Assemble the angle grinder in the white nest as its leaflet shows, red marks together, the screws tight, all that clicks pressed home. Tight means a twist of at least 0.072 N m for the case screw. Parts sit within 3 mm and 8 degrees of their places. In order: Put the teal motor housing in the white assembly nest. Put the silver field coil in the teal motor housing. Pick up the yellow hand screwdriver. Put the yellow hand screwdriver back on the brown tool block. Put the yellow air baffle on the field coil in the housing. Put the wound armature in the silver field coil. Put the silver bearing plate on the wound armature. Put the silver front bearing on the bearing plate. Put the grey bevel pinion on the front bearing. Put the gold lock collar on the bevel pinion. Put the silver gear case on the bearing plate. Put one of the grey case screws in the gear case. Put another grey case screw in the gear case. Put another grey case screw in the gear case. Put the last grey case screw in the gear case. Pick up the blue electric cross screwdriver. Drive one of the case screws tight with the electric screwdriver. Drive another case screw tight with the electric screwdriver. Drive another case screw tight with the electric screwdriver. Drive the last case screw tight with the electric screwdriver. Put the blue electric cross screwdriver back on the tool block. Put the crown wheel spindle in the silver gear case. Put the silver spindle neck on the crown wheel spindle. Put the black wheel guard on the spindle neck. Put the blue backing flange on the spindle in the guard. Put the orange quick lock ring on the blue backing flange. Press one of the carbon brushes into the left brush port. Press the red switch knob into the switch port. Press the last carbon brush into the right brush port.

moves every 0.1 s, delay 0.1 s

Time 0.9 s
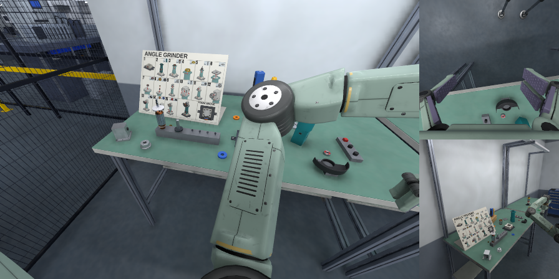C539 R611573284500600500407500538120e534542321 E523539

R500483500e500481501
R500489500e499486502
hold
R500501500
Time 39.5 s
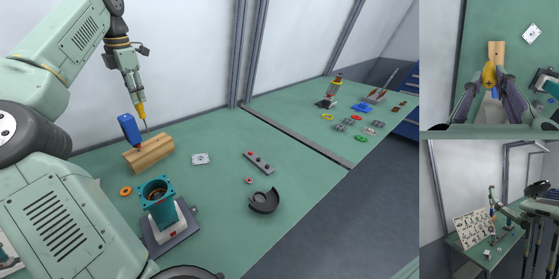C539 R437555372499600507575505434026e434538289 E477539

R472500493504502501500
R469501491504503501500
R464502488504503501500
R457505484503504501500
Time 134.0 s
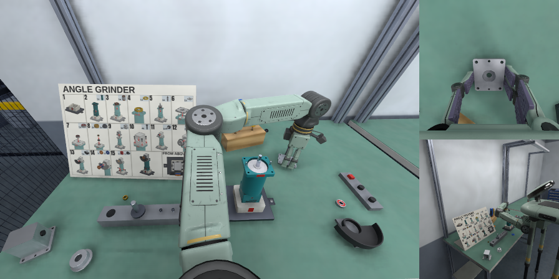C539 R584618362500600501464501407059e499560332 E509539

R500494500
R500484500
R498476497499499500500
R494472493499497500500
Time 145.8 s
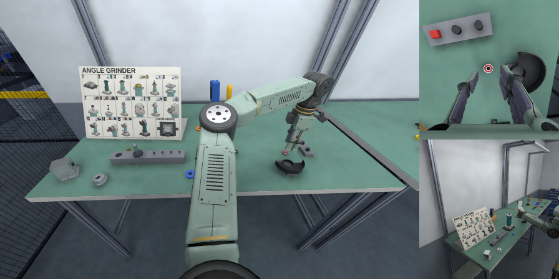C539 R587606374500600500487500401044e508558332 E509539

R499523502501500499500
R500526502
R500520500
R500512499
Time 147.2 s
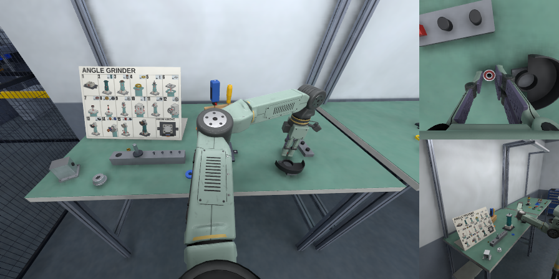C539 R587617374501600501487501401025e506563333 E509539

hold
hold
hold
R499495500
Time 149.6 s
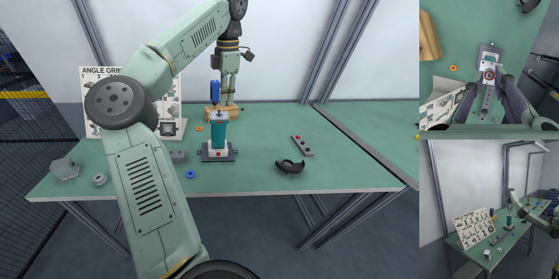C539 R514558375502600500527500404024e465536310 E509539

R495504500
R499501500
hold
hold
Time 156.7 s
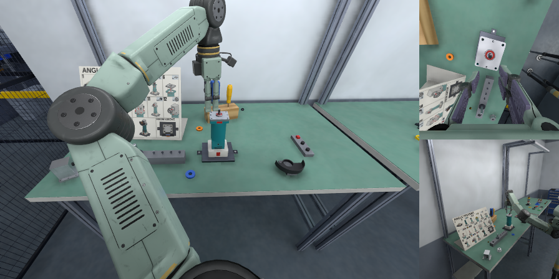C539 R500561372502600501528500404040e455539304 E509539

R469524525500509501500
R474532532500510502500
R480533531500508502500
R485528525500506502500
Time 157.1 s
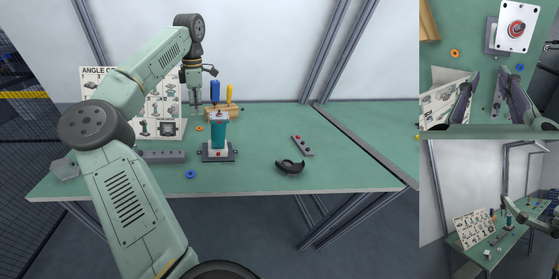C539 R486574385501600500515499401040e453547308 E509539

R493515515
R498505505501501501500
hold
hold
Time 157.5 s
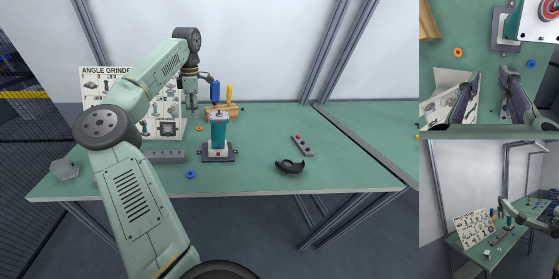C539 R484578388500600500512500401040e454549310 E509539

hold
B502498500
B506493500
B512488500
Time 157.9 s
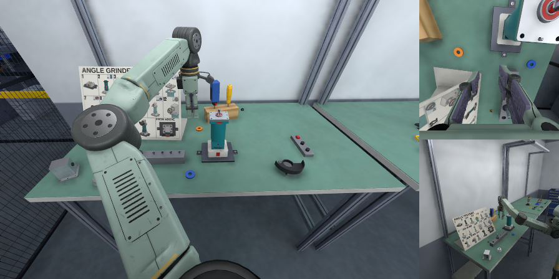C539 R484578388500600500512500401040e454549309 E509539

B517484500
R501501501 B520480500
B524475500
B528472500
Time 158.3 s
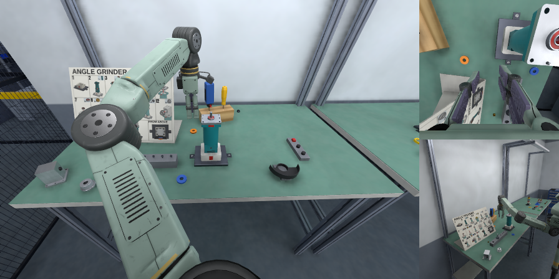C539 R484578388500600500512500401040e452549308 E509539

B532468500
B535465500
B536463500
B539460500
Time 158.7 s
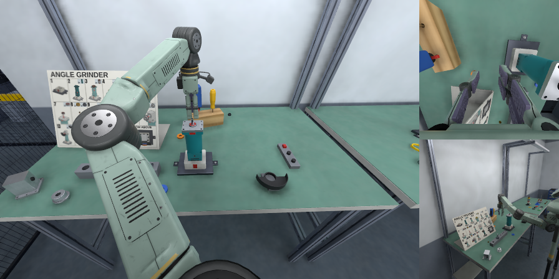C539 R484578388500600500512500401040e451549308 E509539

B541458501
B543457501
B543457500
B543457500
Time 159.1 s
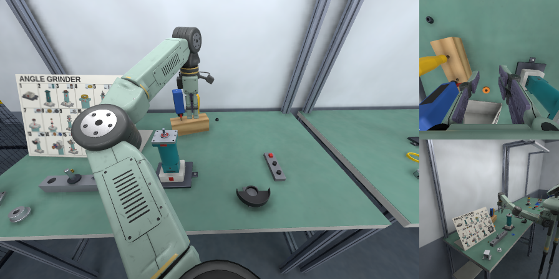C539 R484578388500600500512500401040e451549307 E509539

B542457500
B542457500
B540460500
B539461500
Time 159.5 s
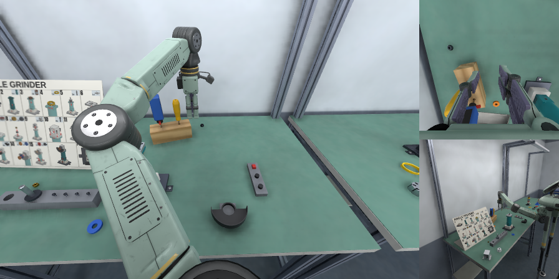C539 R484578388500600500512500401040e454549310 E509539

B536464500
B534466500
B530470500
B527472500
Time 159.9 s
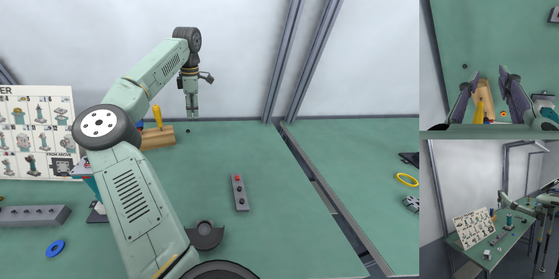C539 R484578388500600500512500401040e454549309 E509539

B523476500
B518481500
B514486500
B510490500
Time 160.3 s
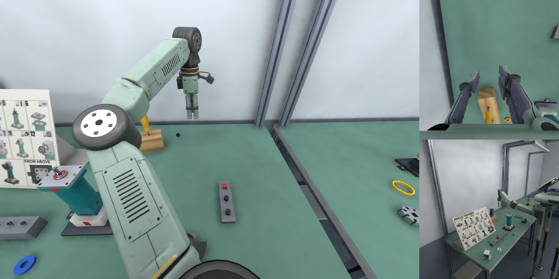C539 R484578388500600500512500401040e453549309 E509539

B505495500
hold
hold
R492507504500502500500
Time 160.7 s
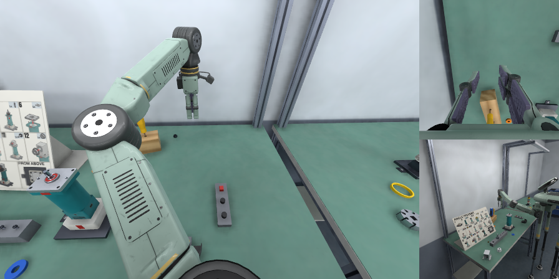C539 R484578388500600500512500401040e454549310 E509539

R484517510500505500500
R475527514500507500500
R471532516500507500500
R469535517500508500500
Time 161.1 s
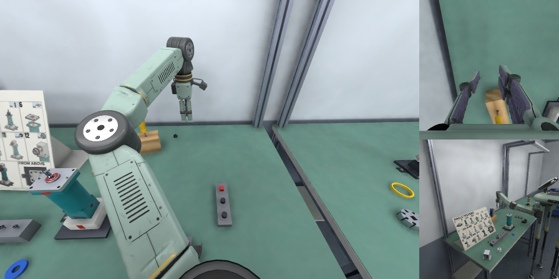C539 R476586393500600500504500400040e452553310 E509539

R468536518500509500500
R470533516500508500500
R475528514501507500500
R480523511501506500500
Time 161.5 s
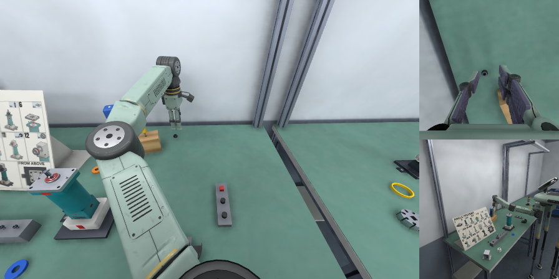C539 R462603400501600499491499400040e451562313 E509539

R485517509501504501500
R492509504
hold
R500499500500500500500
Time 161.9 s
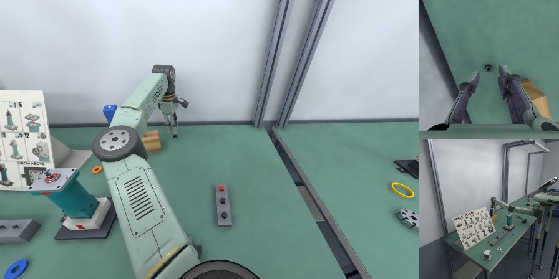C539 R458607402500600500487500401040e452565314 E509539

hold
hold
R500500500
hold
R500506500
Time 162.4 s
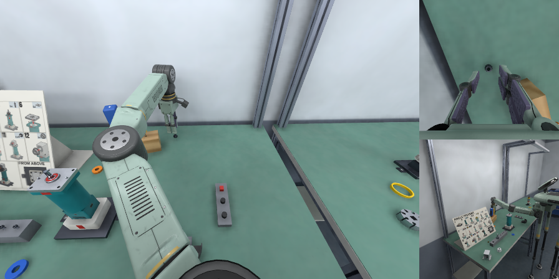C539 R458607402500600500487500401040e452565314 E509539

R500518501
R500525501
R500524501
R500516500
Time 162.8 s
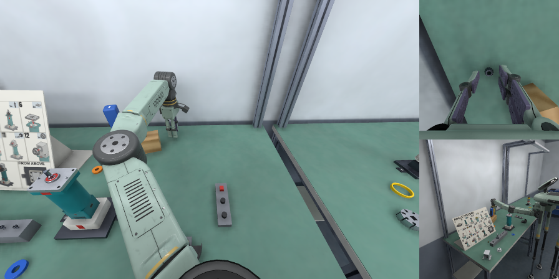C539 R458615403500600500487500401040e451568314 E509539

hold
R500501500501500500500
hold
hold
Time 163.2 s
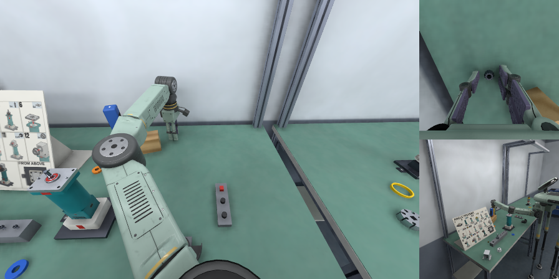C539 R458618403500600500487500401040e450570314 E509539

R500500500500500500460
hold
hold
hold
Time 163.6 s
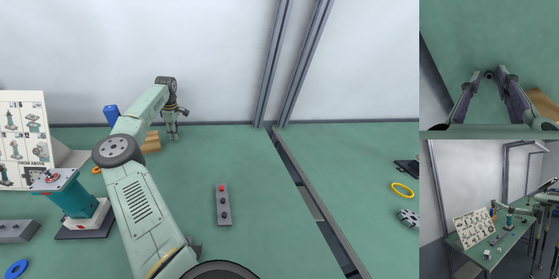C539 R458618403500600500487500401030e449570313 E509539

hold
hold
hold
hold
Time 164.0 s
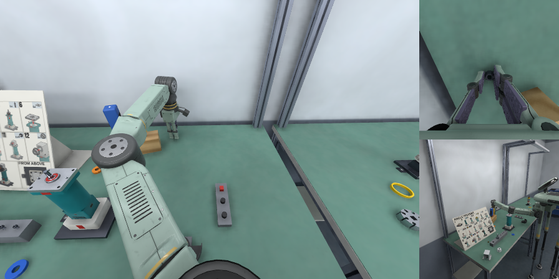C539 R458618403500600500487500401019e449570313 E509539

hold
hold
R501495500
R501486500
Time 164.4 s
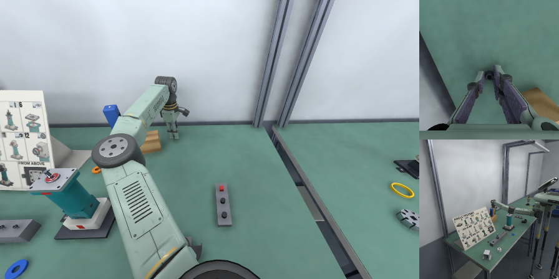C539 R458618403500600500487500401018e449570313 E509539

R501479499
R503476497
R506472495500501501500
R508466494
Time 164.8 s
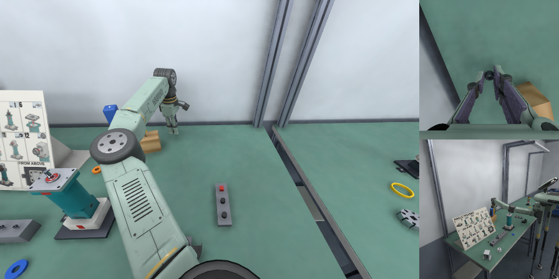C539 R459609402500600501487501401018e450566313 E509539

R509462492500501500500
R511459491499502499500
R511461490
R510467491499502499500
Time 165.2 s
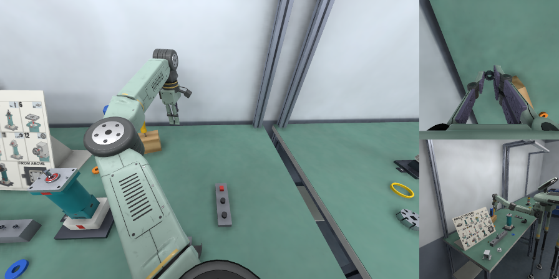C539 R463592398500600501484501401018e452558312 E509539

R506477493
R502490497500501500500
hold
R500501500
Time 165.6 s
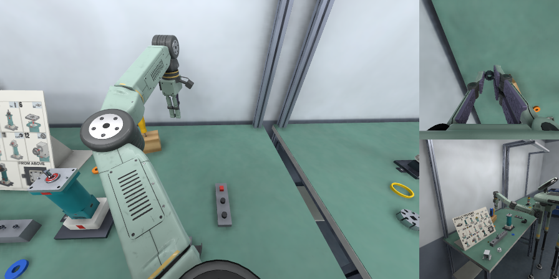C539 R465584396500600500482500402018e454553311 E509539

hold
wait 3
B496502500
B488507500
B478513500
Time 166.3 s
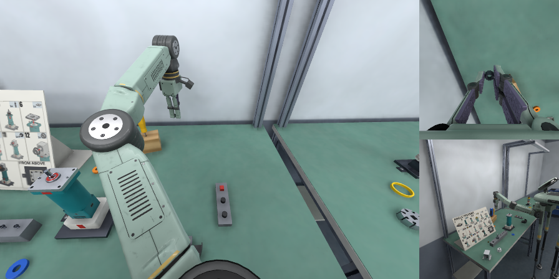C539 R465584396500600500482500402018e453553311 E509539

B469519500
B462523500
B455527500
B451530500
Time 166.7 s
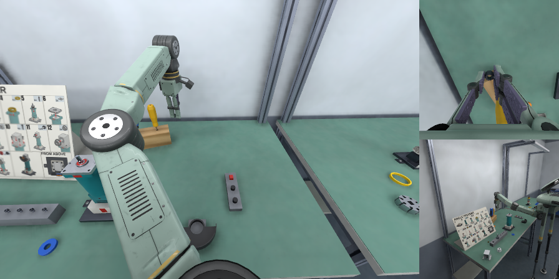C539 R465584396500600500483500402018e456553313 E509539

B447532500
B444534501
B443534501
B442534500
